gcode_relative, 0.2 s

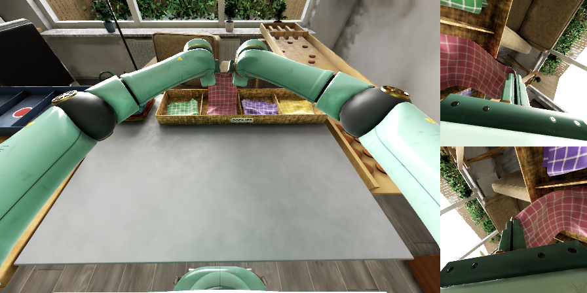R 819 -65 924, 83 10 -55, -56 14 -82, 2. L 815 36 926, 83 -9 -55, 56 15 82, 2. Base. Head 0 52. Camera 217 0 1205, 62 0 -78, 0 -100 0

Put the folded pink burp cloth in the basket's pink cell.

T1 G91 G1 X13.3 Y-0.1 Z-11.8 A0.0 B-1.0 C-0.1 S0.0
T2 G91 G1 X13.5 Y0.8 Z-11.6 A-0.2 B-1.0 C0.1 S4.6
